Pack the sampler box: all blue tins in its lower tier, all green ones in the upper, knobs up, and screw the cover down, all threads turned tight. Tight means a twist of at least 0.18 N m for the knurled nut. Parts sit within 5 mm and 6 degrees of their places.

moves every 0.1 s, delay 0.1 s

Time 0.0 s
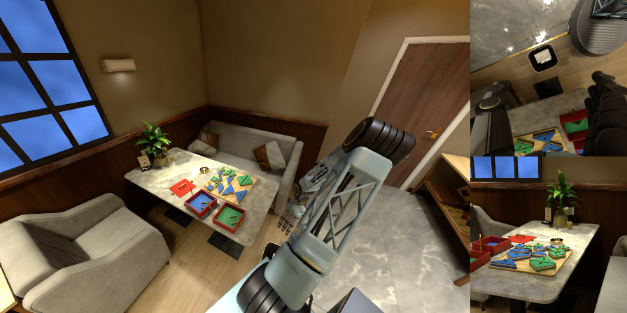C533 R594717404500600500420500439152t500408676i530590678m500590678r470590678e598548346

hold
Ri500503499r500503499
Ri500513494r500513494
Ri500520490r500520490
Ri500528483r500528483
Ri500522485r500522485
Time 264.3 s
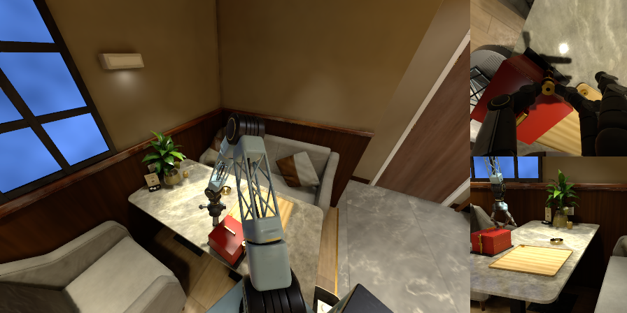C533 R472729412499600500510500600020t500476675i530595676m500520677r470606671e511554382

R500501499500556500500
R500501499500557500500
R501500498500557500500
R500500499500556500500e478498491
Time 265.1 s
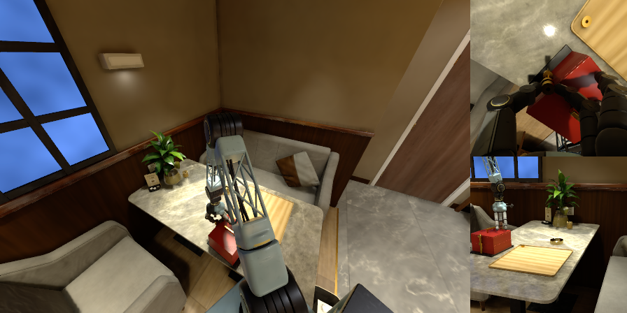C533 R473728412500600500600500505022t500475675i530594676m500520678r470604673e493551375

Rt500499500
Rt500499500m500501500
Rt500497500m500503500r500499501
Rt500496500m500504500
Rt500497500i500503498m500504500r500502499
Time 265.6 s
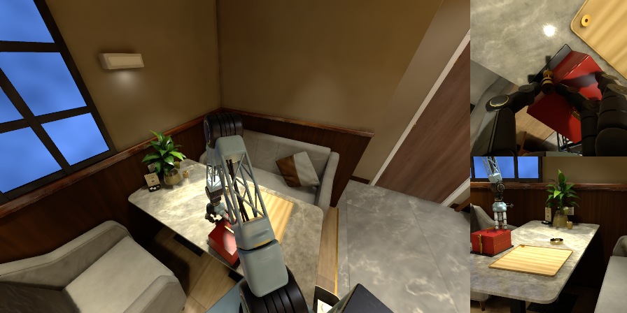C533 R473729411499600500600501505026t500473675i530596676m500522678r470607671e493551375

Rt500499500i500516491m500503500r500510493
Ri500517490m500502500r500512491
Ri500516490r500508494
Ri500515489m500501500r500505496
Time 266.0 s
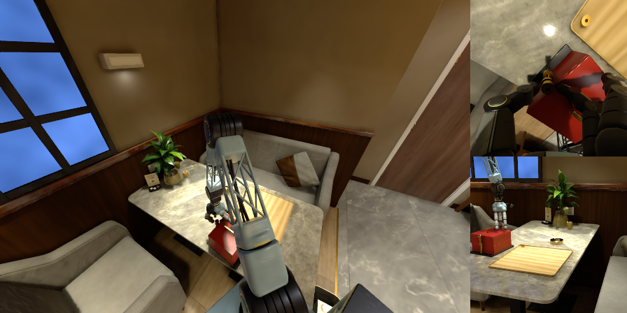C533 R473729411499600500600501506032t500471676i530608670m500526678r470613667e493551375

Ri500512491r500505496
Rt500499500i500508493
Rr500505496
R500499500500497500500i500501499r500505496
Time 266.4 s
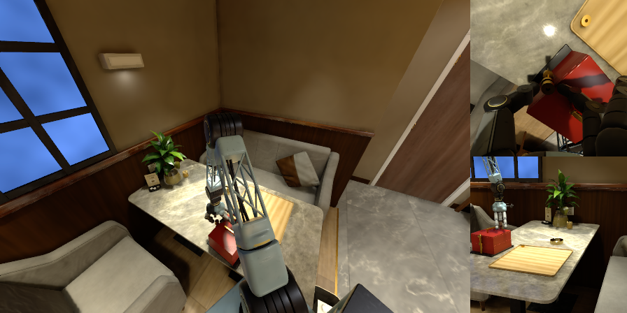C533 R473729411499600500600501506033t500471676i530623658m500527678r470616664e493551375

R500499500499492500500r500505496
R500500500499479500500i500503497r500505495
R500501500500464500500i500504496r500504496
R500500500500451500500i500504496r500504496
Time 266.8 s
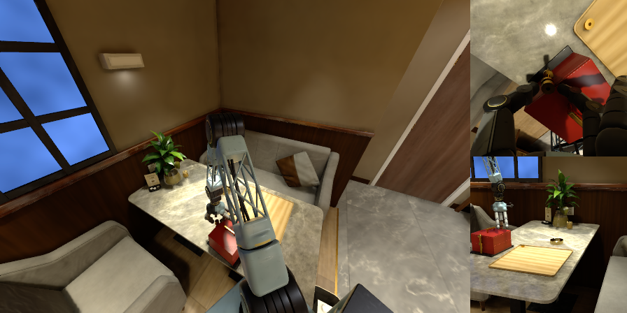C533 R473728412500600500599500514034t500470676i530622660m500527678r470621661e495551376

R500500500500444500500i500503497r500503497e524503510
R500500500500442500500
R499500500500441500500i500503497e529505511
R499500500500441500500i500503497r500503497
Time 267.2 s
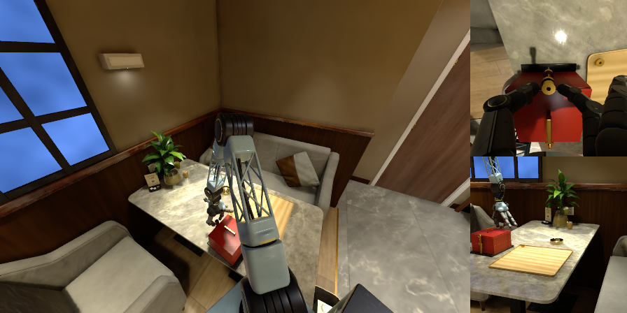C533 R472729411500600500557500582034t500470676i530620661m500527678r470619662e503552379

R500500501500442501500i500503497r500503497
R500500500500444501500r500503497
R499500500500445500500i500503497r500503497e531510510
R499500499500447500500i500503497
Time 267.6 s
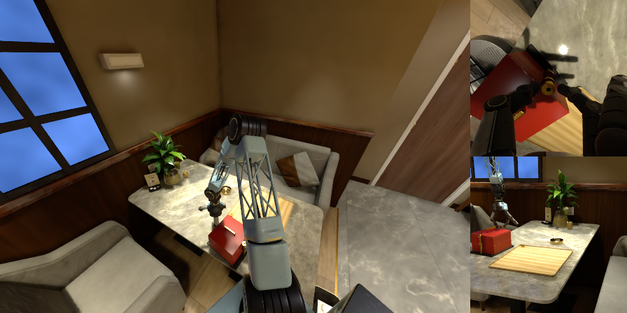C533 R472729411500600500486500599034t500470676i530618663m500527678r470617663e515555383

R500500500500448500500r500505496
R501499500500450500500i500505496
R500500499500452500500i500506495e527513509
R500501499500453500500i500505496r500505496
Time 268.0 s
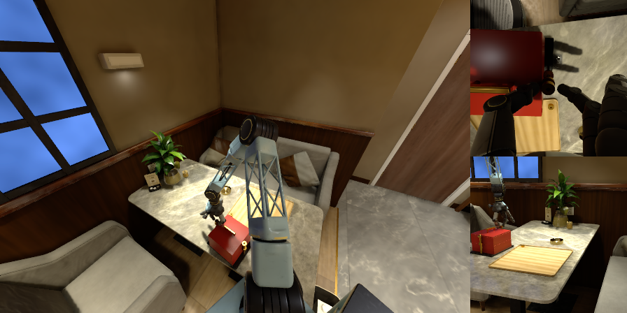C533 R471728411500600500416500554034t500470676i530616665m500527678r470619662e526559387

R501501500500453500500i500505496r500504496
R500500499500454500500i500505496e521513506
R500500499500455500500i500505496r500504496
R501500500500455500500
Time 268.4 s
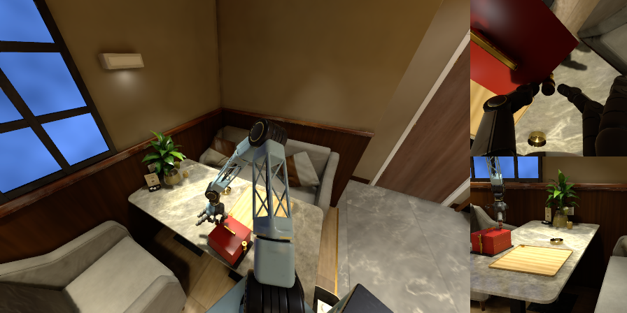C533 R472728411500600500401500489034t500470676i530621660m500527678r470621660e536565390

R500500500500455500500e518513505
R499500499500455500500i500502498
R501500500500456500500e516513504
R501500500500456500500t500501500i500502498m500498500r500503497
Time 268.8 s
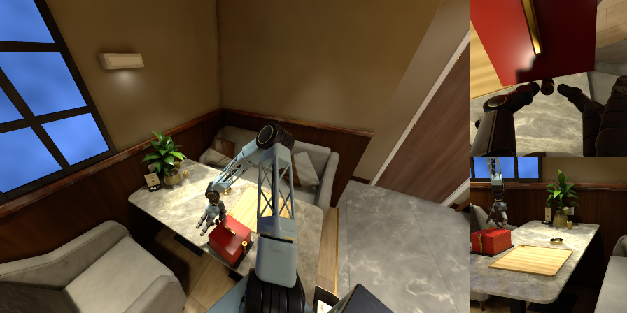C533 R472728410500600500423500437034t500470676i530623659m500527678r470621660e543570392

R500500500500457500500t500504500m500495500e514512504
R500500500500456500500
R501500500500466500500t500504500m500495500r500504496
R500500499500485500500t500504500m500496500
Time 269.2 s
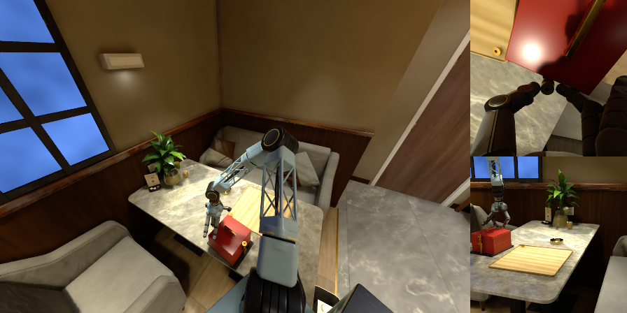C533 R473729411500600500484500401028t500472676i530622659m500524678r470620661e549574394

R499500499501507500500t500501500i500502498m500498500e499500500
R499500500500527500500t500504499i500501499m500495498r500503497
R499500500500540500500t500507498i500497503m500490496r500499501
R499500500500544500500t500509497i500493505m500488495r500495504e486489497
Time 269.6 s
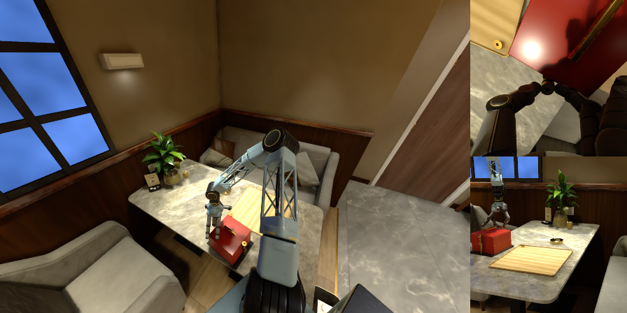C533 R472729410500600500481500402024t500473676i530622660m500520678r470620661e549575394

R499500499500544500500i500491507r500493505
R500499500500544500500t500510497i500492506m500488496r500493505e487490496
R500499500500545500500i500492505r500493505
R500499500500546500500i500492505r500492505
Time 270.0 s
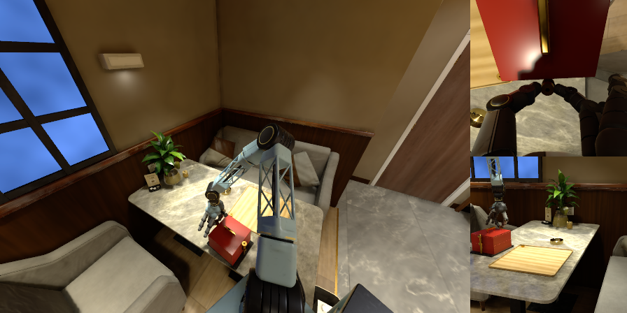C533 R472729410500600500426500432021t500475675i530613667m500519677r470612667e543570392

R500500500500546500500t500509497i500493504e483488496
R500500500500546500500i500492504
R500499500500546500500r500496502
R500500500500546500500i500494503m500486495r500495502e481489494
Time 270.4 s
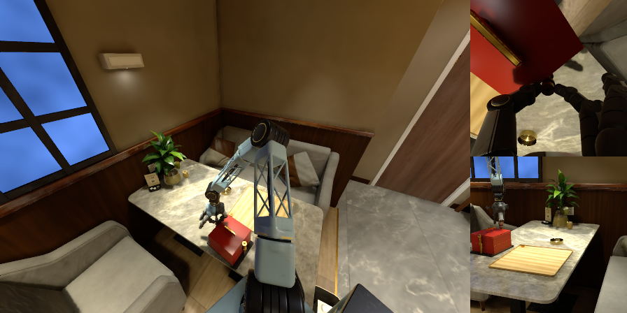C533 R472729411500600500400500492021t500476675i530604672m500520677r470605672e535565390

R500500500500547500500i500494503r500495502
R501500500500548500500r500495502
R501500500500549500500m500487496r500495502
R501500500499550500500e477490493
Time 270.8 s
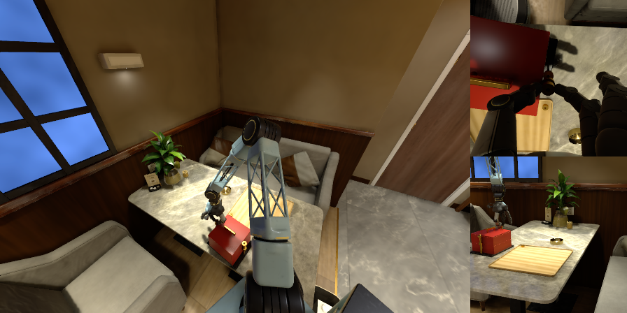C533 R471729411500600500418500557021t500476675i530596676m500520677r470599674e526560387

R501500500499552500500e477491493
R501500500500554500500t500507498i500499500m500486495
R501500499500556499500e471490490
R501500498500557499500
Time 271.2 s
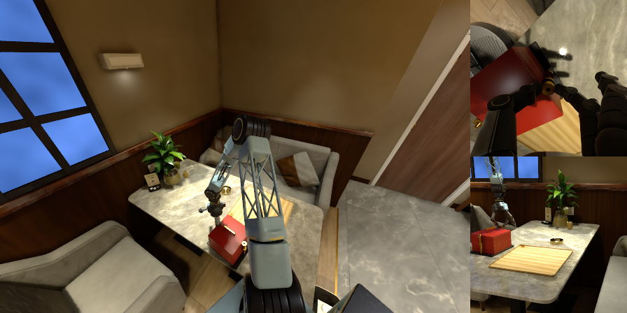C533 R472729411500600500479500598021t500476675i530595676m500520678r470595676e515556384

R502500498500558500500
R501500498500558500500
R501500498500559500500e476496491
R501500498499559500500
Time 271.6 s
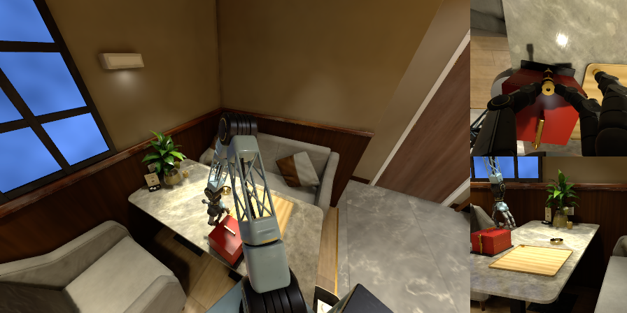C533 R472729412500600500558500581021t500476675i530594676m500520678r470595676e504553379

R501500498499559500500
R500500498500550500500t500505498m500492497
R500500498500529499500t500501500m500499500
Rt500499500m500501500
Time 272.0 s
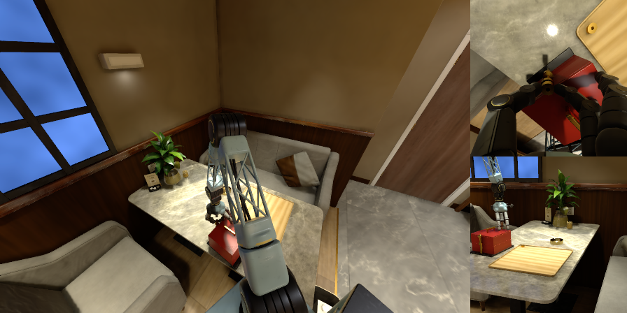C533 R473729412499600500599501513021t500476676i530594676m500520678r470595676e495551376

hold
Rt500499500m500501500
Rm500501500
Rt500496500m500504500
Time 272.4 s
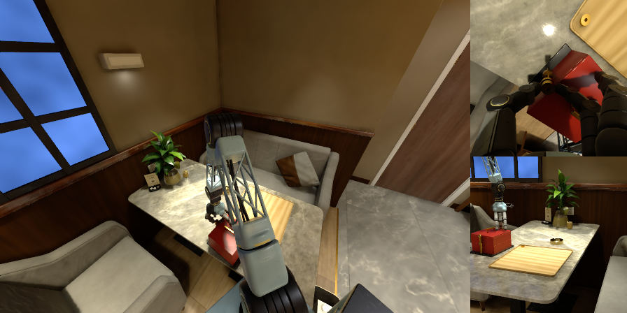C533 R473729411500600500600500505024t500474676i530594676m500521678r470595676e493551375

hold
Ri500504498m500504500r500504498
Rt500499500i500515492r500515492
Ri500517491m500502500r500517491
